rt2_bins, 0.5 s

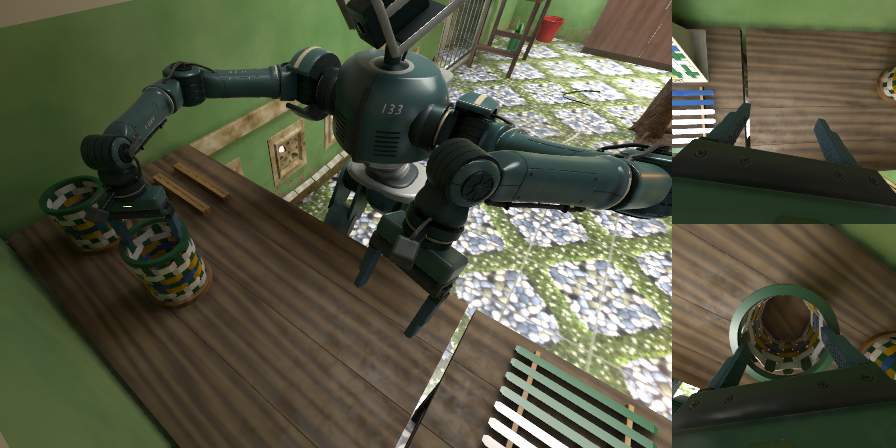R 579 -248 187, 7 7 -100, 65 -76 -1, 98. L 487 268 322, 38 -9 -92, -25 -97 0, 90. Base. Camera 718 337 732, -56 -39 -74, -59 81 2

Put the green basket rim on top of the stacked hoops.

0 128 128 125 128 128 126 16 128 128 128 128 128 128 47 128 128 128
